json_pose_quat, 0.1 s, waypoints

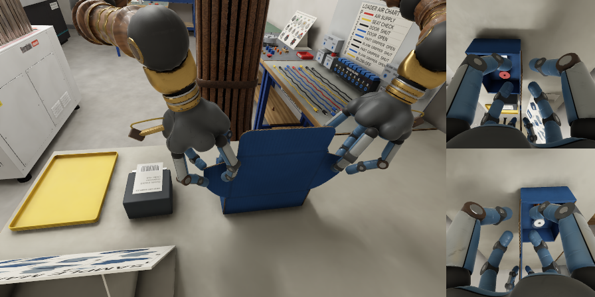R 805 -151 198, -3 29 -96, -72 65 22, 48, tips 0 -33 179, 34 0 179, 0 34 179, -35 0 179. L 788 168 198, -1 -29 -96, 66 72 -22, 48, tips 0 34 179, 34 0 179, 0 -34 179, -34 0 179. Base. Camera 1144 -182 549, -76 12 -64, 10 99 6
{"right": {"position": [0.805, -0.151, 0.198], "rotation": [0.044, -0.392, 0.908, 0.140], "gripper": 0.048, "thumb": [0.000, -0.033, 0.179], "index": [0.034, 0.000, 0.179], "middle": [0.000, 0.034, 0.179], "ring": [-0.035, 0.000, 0.179]}, "left": {"position": [0.788, 0.168, 0.198], "rotation": [0.048, 0.348, 0.926, -0.138], "gripper": 0.048, "thumb": [0.000, 0.034, 0.179], "index": [0.034, 0.000, 0.179], "middle": [0.000, -0.034, 0.179], "ring": [-0.034, 0.000, 0.179]}, "base": [0.000, 0.000, 0.000]}

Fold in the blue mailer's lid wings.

{"right": {"position": [0.805, -0.150, 0.199], "rotation": [0.045, -0.391, 0.908, 0.142], "gripper": 0.034, "thumb": [0.000, -0.026, 0.179], "index": [0.027, 0.000, 0.179], "middle": [0.000, 0.027, 0.179], "ring": [-0.029, 0.000, 0.179]}, "left": {"position": [0.787, 0.168, 0.199], "rotation": [0.050, 0.347, 0.926, -0.141], "gripper": 0.033, "thumb": [0.000, 0.026, 0.179], "index": [0.026, 0.000, 0.179], "middle": [0.000, -0.025, 0.179], "ring": [-0.027, 0.000, 0.179]}, "base": [-0.001, 0.000, 0.000]}
